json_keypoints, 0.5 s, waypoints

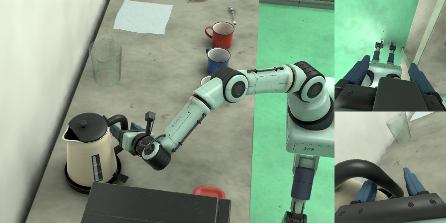R 170 -731 121, -73 -59 -35, -50 81 -31, 61. L 296 -30 369, 0 0 -100, 0 -100 0, 94. Camera 1352 -450 1407, -70 -8 -71, -14 99 2
{"right": {"points": [257.2, -660.8, 162.8, 190.0, -764.1, 133.6, 149.3, -698.7, 108.4]}, "left": {"points": [295.8, -29.6, 488.9, 295.8, -86.7, 369.0, 295.8, 27.3, 368.9]}}

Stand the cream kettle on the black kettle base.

{"right": {"points": [312.2, -609.5, 205.3, 246.6, -712.6, 172.1, 202.3, -646.9, 154.6]}, "left": {"points": [295.8, -29.6, 489.0, 295.8, -86.7, 369.1, 295.8, 27.3, 369.0]}}
